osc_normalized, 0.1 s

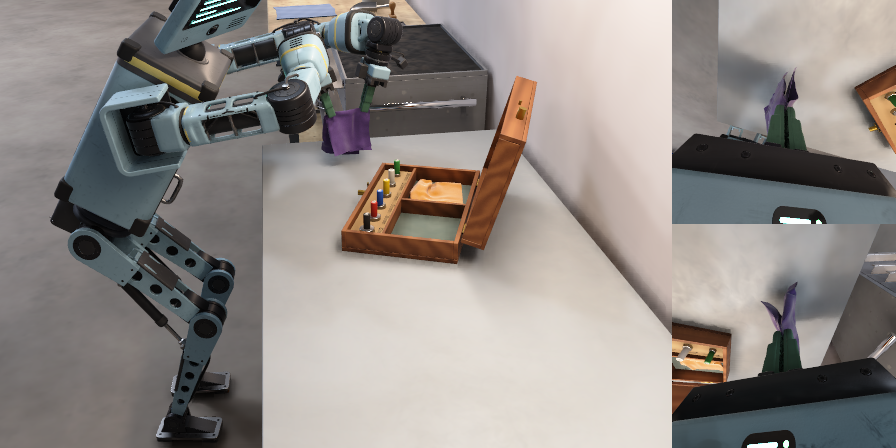R 483 30 144, 29 7 -95, -28 96 -1, 2. L 575 57 145, -28 -9 -96, 29 -96 1, 2. Base. Camera 520 -1849 794, -2 88 -47, 100 0 -4

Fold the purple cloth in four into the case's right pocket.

[0.018, -0.010, 0.031, -0.021, -0.008, 0.049, 1.00, 0.010, 0.004, 0.030, -0.017, -0.001, 0.050, 1.00, 0.000, 0.000, 0.000]
